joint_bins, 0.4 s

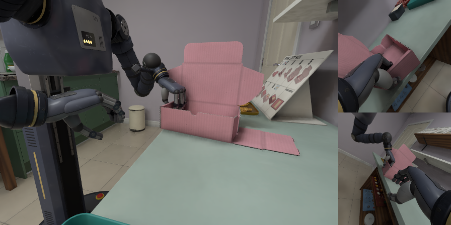R joints 31 97 -90 137 32 26 8, 265 -179 871, 28 55 -79, 34 71 62, 37, tips 15 21 125, 21 73 126, 4 73 125, -13 73 122, -27 75 109. L joints 8 33 -40 142 12 -83 30, 373 88 839, 11 -5 -99, -89 44 -12, 2, tips 18 -31 124, 21 -50 124, 4 -47 126, -11 -47 120, -27 -48 109. Torso joints 656. Base. Camera 496 -507 1011, -22 94 -27, 97 24 1

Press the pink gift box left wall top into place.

107 86 89 90 183 202 36 99 128 128 128 128 128 128 128 128 128 128 128 128 128 128 128 145 163 143 109 208 169 78 0 128 128 128 128 129 128 128 128 128 128 128 128 128 128 128 128 128 128 128
